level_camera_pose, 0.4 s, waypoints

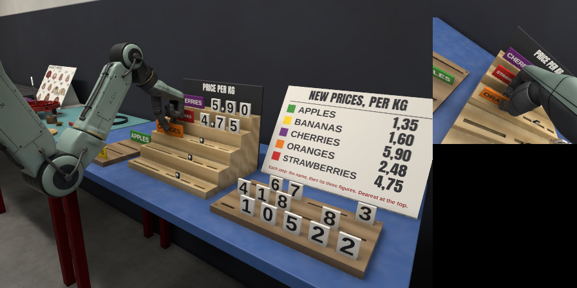R -152 237 906, 6 100 7, 70 -9 71, 0, tips 19 47 149, 22 68 150, 8 54 78, -14 51 70. Base. Camera 369, 1 31 95, 100 -2 0
R462559476506600507570491571000t500500500i500500500m500500500r500500500 B500500500

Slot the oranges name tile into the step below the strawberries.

R462560477t500499500i500500499m500499500
